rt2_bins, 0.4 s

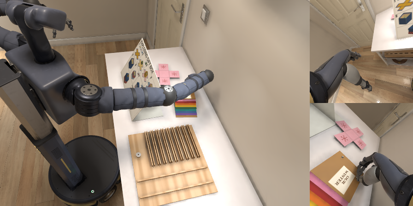R 694 -344 57, 0 0 -100, 55 83 0, 18, tips 15 29 124, 24 63 126, 6 62 125, -10 40 65, -21 39 59. L 318 374 282, 0 0 -100, -100 0 0, 96, tips 15 12 123, 21 -106 124, 4 -106 125, -13 -107 122, -28 -104 102. Base. Camera -168 -729 1002, 50 38 -78, 66 -75 6

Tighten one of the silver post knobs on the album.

0 127 129 127 127 128 77 249 128 131 127 127 127 128 127 126 127 128 128 126 128 128 126 128 128 128 128 128 128 0 128 128 128 128 128 128 128 128 128 128 128 128 128 128 128 128 128 128
